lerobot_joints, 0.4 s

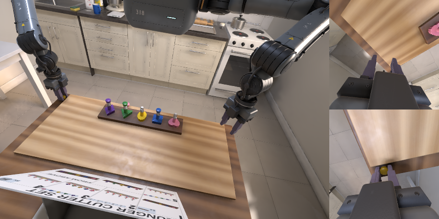R joints 78 85 -124 115 -47 -19 26, 258 -446 17, 0 0 -100, 100 -4 0, 22. L joints 107 68 -126 118 -69 -4 88, 381 370 158, 0 0 -100, -76 -65 0, 42. Torso joints 618. Base. Camera 828 133 604, -73 -4 -69, -16 98 11
{"right_j1.pos": 77.6, "right_j2.pos": 85.1, "right_j3.pos": -123.9, "right_j4.pos": 115.5, "right_j5.pos": -46.9, "right_j6.pos": -19.4, "right_j7.pos": 25.6, "right_grip.pos": 23, "left_j1.pos": 107.1, "left_j2.pos": 68.3, "left_j3.pos": -126.1, "left_j4.pos": 118.5, "left_j5.pos": -69.3, "left_j6.pos": -3.8, "left_j7.pos": 87.6, "left_grip.pos": 45, "t1.pos": 617.9, "forward.pos": 0.0, "left.pos": 0.0, "turn_left.pos": 0.0}

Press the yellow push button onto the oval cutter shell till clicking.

{"right_j1.pos": 80.8, "right_j2.pos": 84.7, "right_j3.pos": -118.8, "right_j4.pos": 125.1, "right_j5.pos": -57.8, "right_j6.pos": -21.8, "right_j7.pos": 36.9, "right_grip.pos": 13, "left_j1.pos": 107.2, "left_j2.pos": 68.3, "left_j3.pos": -126.1, "left_j4.pos": 118.4, "left_j5.pos": -69.3, "left_j6.pos": -3.8, "left_j7.pos": 87.6, "left_grip.pos": 45, "t1.pos": 618.0, "forward.pos": 0.0, "left.pos": -0.1, "turn_left.pos": 0.0}
